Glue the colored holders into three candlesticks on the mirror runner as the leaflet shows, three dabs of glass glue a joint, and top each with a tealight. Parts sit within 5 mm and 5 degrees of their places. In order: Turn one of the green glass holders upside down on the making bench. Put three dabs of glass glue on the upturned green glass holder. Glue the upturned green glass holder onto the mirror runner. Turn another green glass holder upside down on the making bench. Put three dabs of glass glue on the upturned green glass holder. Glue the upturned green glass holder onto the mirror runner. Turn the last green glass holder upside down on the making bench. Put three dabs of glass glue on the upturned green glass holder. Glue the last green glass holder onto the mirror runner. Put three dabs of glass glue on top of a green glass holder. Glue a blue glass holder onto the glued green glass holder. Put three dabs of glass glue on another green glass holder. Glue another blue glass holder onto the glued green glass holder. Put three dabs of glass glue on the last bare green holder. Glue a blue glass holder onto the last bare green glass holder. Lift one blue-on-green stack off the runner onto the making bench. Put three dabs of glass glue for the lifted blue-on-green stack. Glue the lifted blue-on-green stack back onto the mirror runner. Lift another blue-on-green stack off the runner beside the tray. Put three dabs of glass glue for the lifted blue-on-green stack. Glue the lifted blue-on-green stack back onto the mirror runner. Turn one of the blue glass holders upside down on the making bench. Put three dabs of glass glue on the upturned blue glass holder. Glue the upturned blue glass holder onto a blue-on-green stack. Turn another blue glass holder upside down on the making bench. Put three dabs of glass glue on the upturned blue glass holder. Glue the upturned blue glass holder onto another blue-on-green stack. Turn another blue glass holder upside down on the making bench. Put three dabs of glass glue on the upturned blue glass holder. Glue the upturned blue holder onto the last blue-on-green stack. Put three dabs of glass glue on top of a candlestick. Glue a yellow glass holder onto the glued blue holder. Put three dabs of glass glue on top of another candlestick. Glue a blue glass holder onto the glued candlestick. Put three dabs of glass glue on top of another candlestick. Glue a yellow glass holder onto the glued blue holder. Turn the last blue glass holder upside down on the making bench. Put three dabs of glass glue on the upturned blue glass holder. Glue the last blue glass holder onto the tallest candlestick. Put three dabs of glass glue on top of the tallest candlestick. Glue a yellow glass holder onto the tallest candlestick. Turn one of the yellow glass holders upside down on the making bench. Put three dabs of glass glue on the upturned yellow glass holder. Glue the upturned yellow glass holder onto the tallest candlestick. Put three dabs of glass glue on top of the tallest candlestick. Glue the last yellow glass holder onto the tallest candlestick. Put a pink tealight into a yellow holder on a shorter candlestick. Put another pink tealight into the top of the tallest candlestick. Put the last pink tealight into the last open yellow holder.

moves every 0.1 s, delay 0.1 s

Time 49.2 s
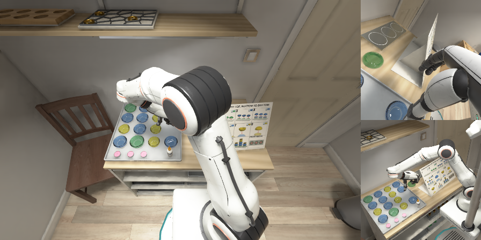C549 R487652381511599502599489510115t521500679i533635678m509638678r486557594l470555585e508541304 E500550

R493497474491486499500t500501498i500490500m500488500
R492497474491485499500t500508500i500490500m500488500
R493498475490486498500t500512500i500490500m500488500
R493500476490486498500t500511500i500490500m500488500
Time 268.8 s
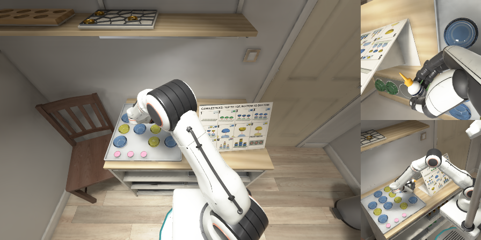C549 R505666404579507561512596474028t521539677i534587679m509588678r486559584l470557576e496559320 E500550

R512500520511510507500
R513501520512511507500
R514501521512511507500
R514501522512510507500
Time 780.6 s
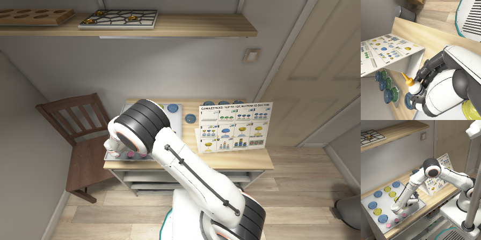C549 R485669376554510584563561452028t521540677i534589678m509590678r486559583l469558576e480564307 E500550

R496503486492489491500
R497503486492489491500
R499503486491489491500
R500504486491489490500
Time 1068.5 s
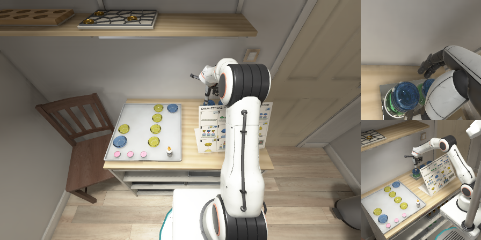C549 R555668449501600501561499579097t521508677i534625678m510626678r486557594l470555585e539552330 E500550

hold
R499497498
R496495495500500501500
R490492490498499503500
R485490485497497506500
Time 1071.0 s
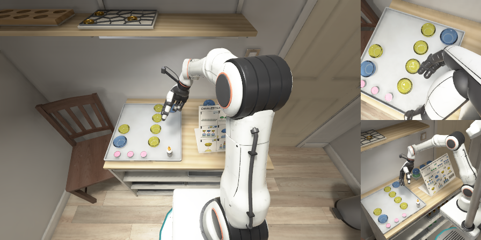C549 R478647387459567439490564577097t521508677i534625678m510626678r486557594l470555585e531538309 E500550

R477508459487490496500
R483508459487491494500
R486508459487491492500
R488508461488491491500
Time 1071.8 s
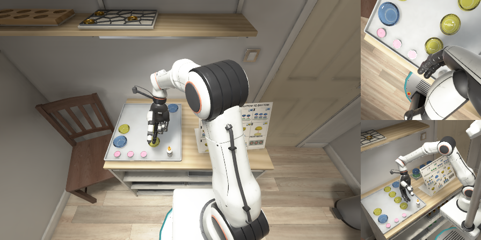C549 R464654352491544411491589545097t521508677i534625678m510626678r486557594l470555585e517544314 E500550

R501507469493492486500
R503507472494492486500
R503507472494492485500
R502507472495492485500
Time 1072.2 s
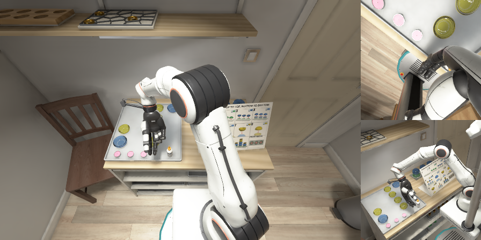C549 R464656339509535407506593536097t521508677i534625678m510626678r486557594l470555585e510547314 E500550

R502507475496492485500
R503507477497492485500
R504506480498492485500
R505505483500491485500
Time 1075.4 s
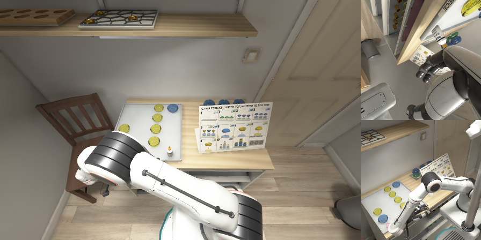C549 R475664314592483466538547579068t521521677i534611678m509610678r485557594l470555585e465575292 E500550

R502497502490489491500t500501500i500499500r500500499l501500500
R502497502489489492500t500504500i500498500m500497500r500500499l500500499
R501496502488490492500t500499500i500501500m500501500r500500502l500500502
R501496502488490491500m500501500
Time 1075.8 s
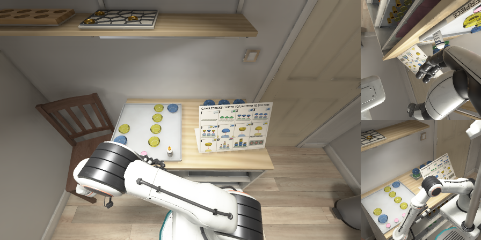C549 R476662315593467486531555578063t521524677i534609678m509609678r486557592l470555584e463577287 E500550

R502496504488491491500
R502496504488493492500
R502497505487494491500
R502498505486494491500
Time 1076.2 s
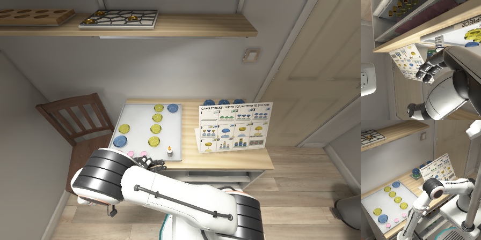C549 R475660318588454506529565571065t521523677i534610678m509610678r486557594l470555585e462578284 E500550

R502498505486495491500
R502498505486496491500
R502498506486496491500
R502497506485495490500
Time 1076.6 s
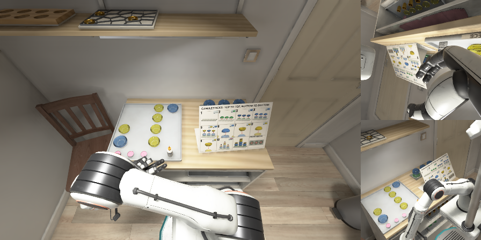C549 R475659321580445524534574558065t521523677i534610678m509610678r486557594l470555585e461578282 E500550

R502496505486496491500
R502497506486496491500
R502498507486496491500
R503499506486496491500
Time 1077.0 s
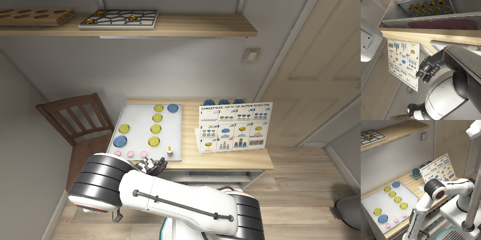C549 R475658325569441541542580544065t521523677i534610678m509610678r486557594l470555585e461577281 E500550

R503501506486497490500
R503503506485497490500
R503504506485498491500
R503503506486498491500
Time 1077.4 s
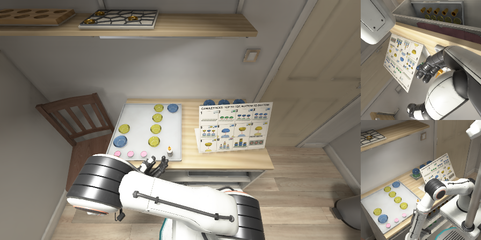C549 R475659329557442558553580528065t521523677i534610678m509610678r486557594l470555585e462576280 E500550

R503502507486498491500
R503502506486497491500
R504503506485497490500
R503503506486498490500
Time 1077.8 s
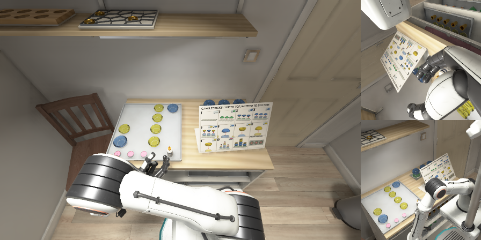C549 R475660332547449572564576513065t521523677i534610678m509610678r486557594l470555585e462575279 E500550

R503503507486498491500
R502502507485498491500
R502502506485498491500
R504504506486498491500
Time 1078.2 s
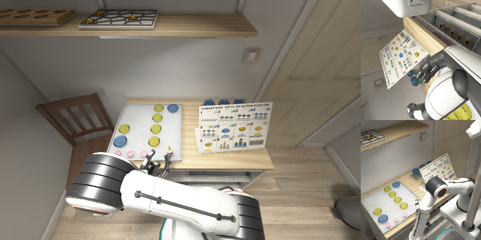C549 R476663336537460584574567499065t521523677i534610678m509610678r486557594l470555585e463573279 E500550

R505505505486497490500
R505506503485497491500
R506508502485497491500
R506509502485498491500
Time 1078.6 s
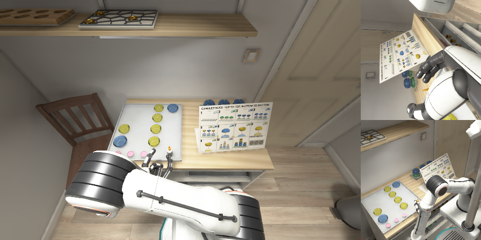C549 R477666338528475593584554489065t521523677i534610678m509610678r486557594l470555585e464571279 E500550

R506509502485498491500
R506509502485497492500
R507509502485497491500
R507509501485497491500
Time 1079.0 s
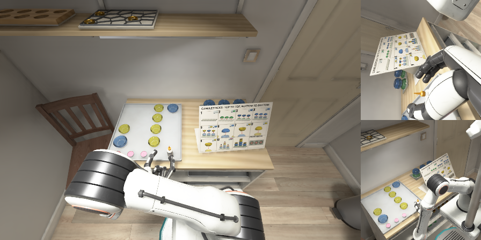C549 R479671339522493597591538482065t521523677i534610678m509610678r486557594l470555585e465569279 E500550

R506509501485497491500
R506509502485498491500
R505509503485498491500
R505509503485497492500
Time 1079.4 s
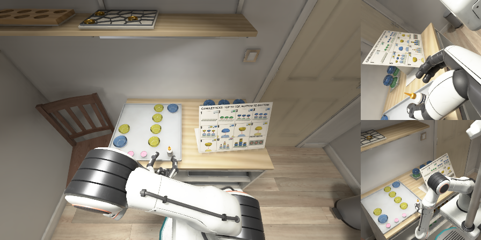C549 R481677340518513598596520480065t521523677i534610678m509610678r486557594l470555585e466568279 E500550

R505508502486497492500
R505507502488498492500
R504506501491499494500
R503504501494499497500
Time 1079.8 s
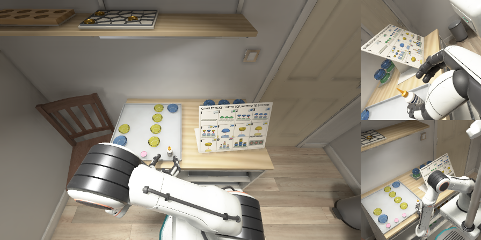C549 R482681341517531594598504481065t521523677i534610678m509610678r486557594l470555585e468566281 E500550

R502502501497499499500
hold
hold
hold
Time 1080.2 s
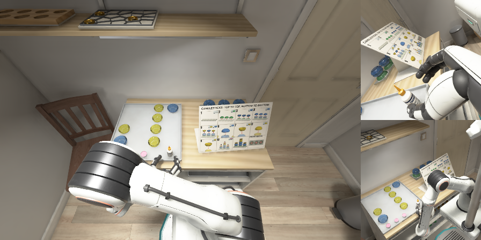C549 R483683341516536592598500483065t521523677i534610678m509610678r486557594l470555585e468566281 E500550

hold
hold
R501500501
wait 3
R502501502
R502503504
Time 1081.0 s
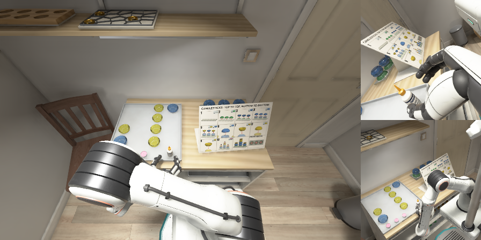C549 R483683341516536592598500483065t521523677i534610678m509610678r486557594l470555585e468566281 E500550

R502505508
R503507511
R503508514
R503509514
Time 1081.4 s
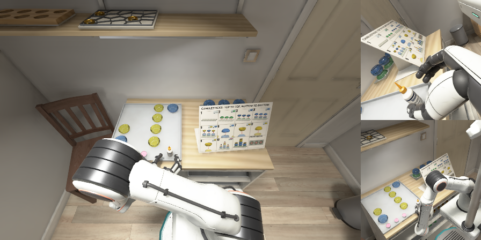C549 R484686345517536592598500482065t521523677i534610678m509610678r486557594l470555585e467568284 E500550

R503508513
R503507512
R503506511499500500500
R503505509
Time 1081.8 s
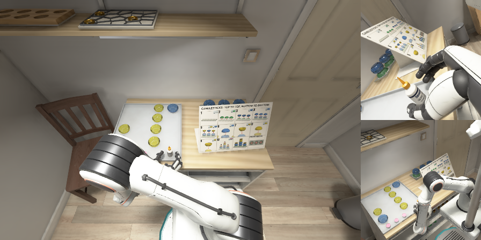C549 R485690351517536592598500482065t521523677i534610678m509610678r486557594l470555585e466571289 E500550

R502504508
R502503507
R502502505
R501501503
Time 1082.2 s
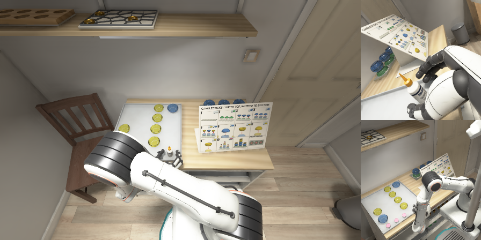C549 R485692355517536592598499482065t521523677i534610678m509610678r486557594l470555585e466573292 E500550

R501500501
hold
R501499500
hold
Rt500503500i500497500m500497500
R501499499t500505500i500495500m500495500
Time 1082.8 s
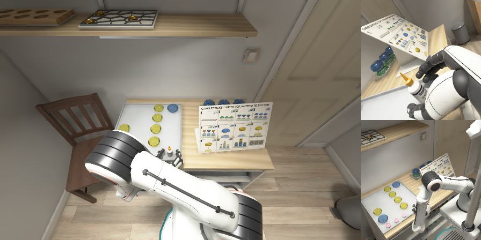C549 R485692355517536592598499482065t521523677i534610678m509610678r486557594l470555585e466573293 E500550

R500499498t500505500i500495500
Rt500504500i500495500m500495500
Rt500504500i500496500m500496500
Rt500501500i500499500m500499500
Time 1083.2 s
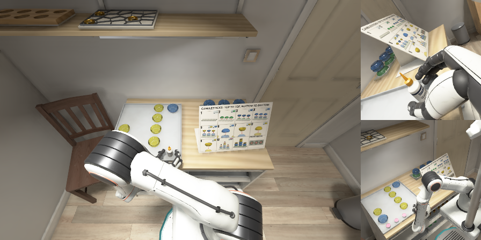C549 R485692355517536592598499482054t521528677i534604678m509604678r486557594l470555585e466573292 E500550

Rt500505499i500498499m500498499r500500498l500500498
Rt500500499i500499500m501500500r500500501l501500500
Rt500503500i500498500m500498500r500500499l500500499
Rt500500501i500500501m500499501r500500501l500500501
Rt500503500i500496500m500496500
Rt500504500i500495500m500495500
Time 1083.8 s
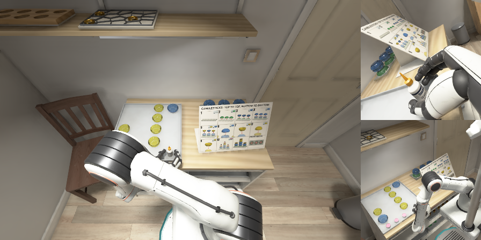C549 R485692355517536592598499482047t522532676i534600678m509601678r486557593l470555584e466573292 E500550

Rt500505500i500494500m500495500
Ri500495500m500495500
Rt500504500i500495500m500495500
Rt500504500i500495500m500495500
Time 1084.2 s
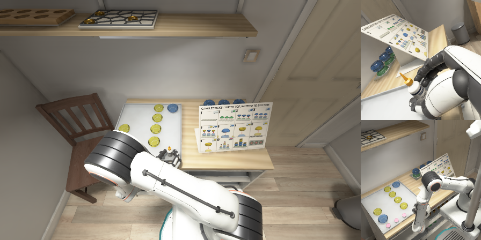C549 R485692355517536592598499482036t522537677i534594678m509595678r486557594l469555584e466573292 E500550

Rt499504500i500495500m500495500
Rt499499500i500495500m500495500
Rt500503499i500499499m500499499
Rt500506498i500499499r500501496l501501497
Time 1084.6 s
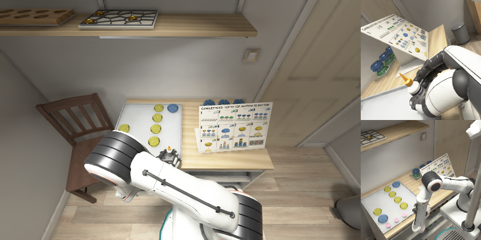C549 R485692355517536592598499482029t521539677i534589679m509590678r486557594l469555584e466573292 E500550

Rr500500496l501501496
Rt500506499i499497500m500498500r500500496
Rm500496499r500500496l500501497
Rr500500496l500501497
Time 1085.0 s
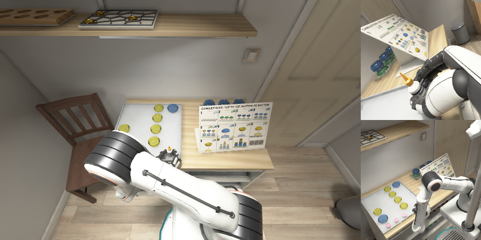C549 R485692355517536592598499482029t521540676i534590678m509591678r486557590l470556581e466573292 E500550

hold
Rt501505499i500497499m499497499r500501497l500500497
hold
hold
R501495499m500498499r499501499
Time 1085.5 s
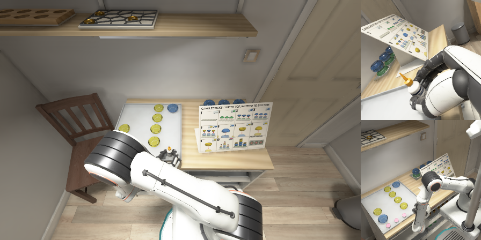C549 R485692355517536592598499482028t522540676i534589678m509590678r486558585l469557576e466573292 E500550

R501490499
R501483498
R501478498
R502475500501501501500
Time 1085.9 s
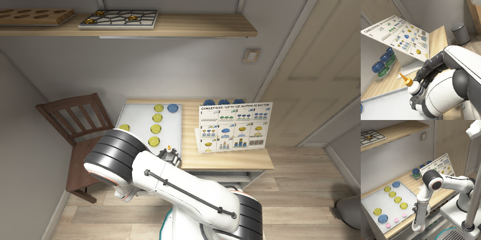C549 R485688354517536592598499482028t522540676i534589678m509590678r485559584l469557576e468570291 E500550

R502476505502501503500
R504480512504502506500
R506486518506504509500
R507493525507505511500
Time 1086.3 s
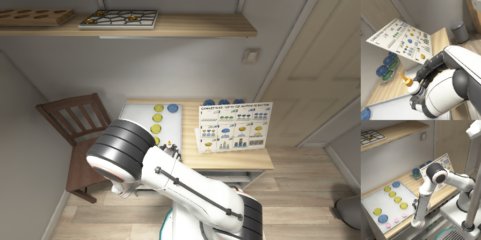C549 R486678357516535592598505481028t522540676i534589678m509590678r485559584l469557576e475561291 E500550

R508496529508505513500
R509497530509506514500
R508496530509507514500
R508495531509507513500
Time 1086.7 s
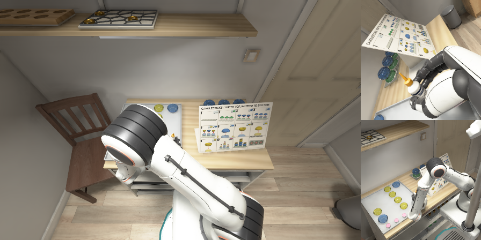C549 R489675369518527595593526475028t522540676i534589678m509590678r485559584l469557576e480558298 E500550

R509495531510507512500
R510494531510509511500
R509493531510509511500
R509491531511510510500
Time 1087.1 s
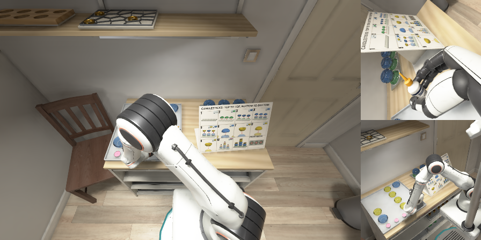C549 R493673383525517595583546469028t522540676i534589678m509590678r485559584l469557576e484558306 E500550

R510490529511510508500
R510489530511510508500
R511490530511511507500
R512490529511511507500
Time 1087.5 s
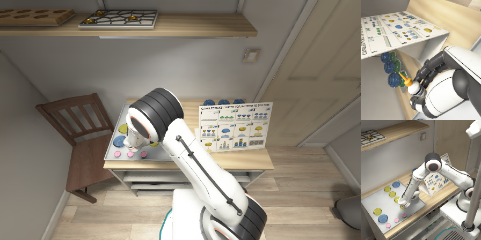C549 R498668396539506592571562466028t522540676i534589678m509590678r485559584l469557576e488560313 E500550

R513491527511511506500
R513491524512512505500
R514492521512512505500
R515493520511512505500
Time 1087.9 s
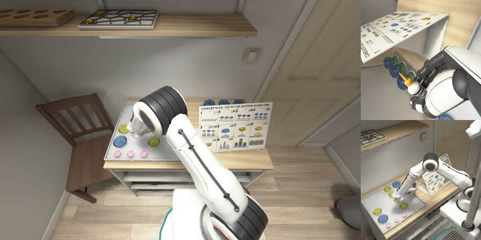C549 R504664408555495583558574466028t522540676i534589678m509590678r485559584l469557576e490565321 E500550

R516493519511511505500
R517493519512511505500
R518494518512512505500
R519494518512511505500
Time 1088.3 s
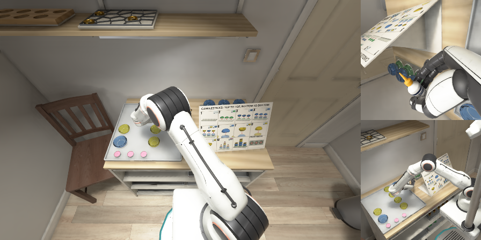C549 R511660417570486570546584470028t522540676i534589678m509590678r485559584l469557576e493570328 E500550

R520494517512511505500
R521495516512510504500
R523496516512510504500
R524496515513510505500
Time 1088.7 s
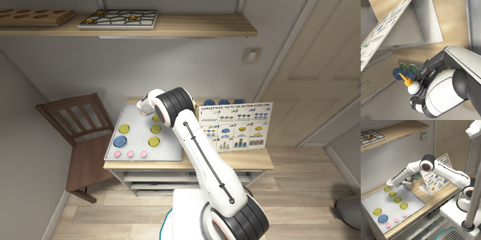C549 R520658424583480552535591479028t522540676i534589678m509590678r485559584l469557576e497576334 E500550

R525495516514510505500
R526496515514508504500
R528496515514508504500
R530495515514508505500
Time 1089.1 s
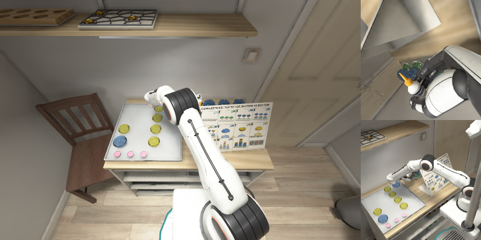C549 R531656430591477534527596493028t522540676i534589678m509590678r485559584l469557576e502580339 E500550

R531495514514507505500
R533495514516506504500
R534495514516505504500
R535494514515505504500
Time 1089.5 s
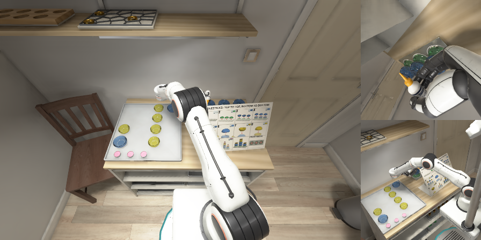C549 R545655436596477517520597513028t522540676i534589678m509590678r485559584l469557576e509582343 E500550

R536493514516505504500
R537495513516504504500
R538495513516503505500
R538495512516503505500
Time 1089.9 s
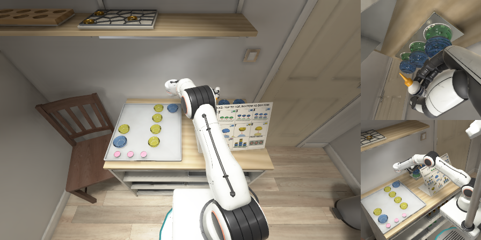C549 R561653441598480503517592535028t522540676i534589678m509590678r485559584l469557576e517582346 E500550

R539495512517502505500
R538496512516502505500
R537496512516502505500
R538496511516501506500
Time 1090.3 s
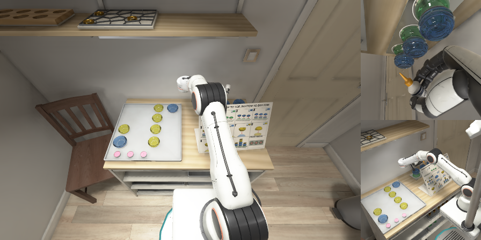C549 R577652447599488494514582556028t522540676i534589678m509590678r485559584l469557576e526579347 E500550

R540496509516501507500
R539496507516500507500
R538497506516500507500
R536497504515500508500
